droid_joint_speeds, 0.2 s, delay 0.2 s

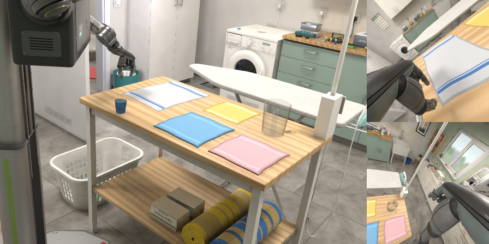R joints 118 4 40 12 -116 29, 707 69 1697, 0 0 -100, 100 0 0, 114, tips 18 -13 147, 25 124 148, 5 125 149, -15 125 145, -33 123 122. L joints -48 73 120 9 -46 92, 250 666 965, 1 1 -100, -74 -67 -1, 26, tips 18 -25 148, 18 -86 150, 8 -52 89, -12 -48 79, -25 -47 71. Torso joints 928. Camera 369 -1371 1618, 9 91 -41, 100 -7 7

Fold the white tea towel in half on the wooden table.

[0.00, 0.00, 0.01, 0.00, -0.01, 0.00, 0.00, 0.000, 0.000, 0.000, 0.000, 0.000, 0.000, 0.000, 0.000, 0.000, 0.000, 0.000, 0.000, 0.000, 0.000, 0.000, 0.29, -0.61, -0.25, -0.02, -0.05, -0.59, 0.78, 0.000, 0.000, 0.000, 0.000, 0.000, 0.000, 0.000, 0.000, 0.000, 0.000, 0.000, 0.000, 0.000, 0.000, 0.000, 0.000]
